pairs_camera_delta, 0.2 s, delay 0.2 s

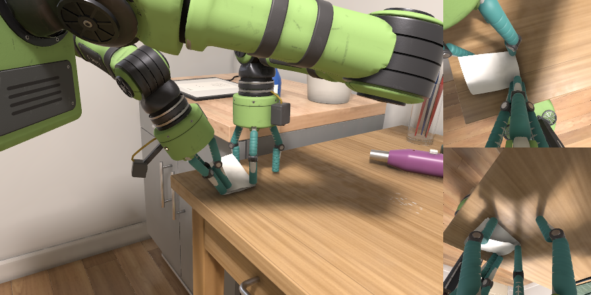R 63 44 692, 1 96 28, 94 -11 34, 75. L 1 65 627, 51 76 41, 62 1 -79, 2. Camera 286, 1 -94 -33

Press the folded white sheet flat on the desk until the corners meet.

R: position x=+1 y=-1 z=-4 rotation rx=+0.3 ry=+0.7 rz=+0.8 grip=-6 | L: position x=+0 y=+3 z=+1 rotation rx=-0.1 ry=-0.1 rz=+0.2 grip=-2
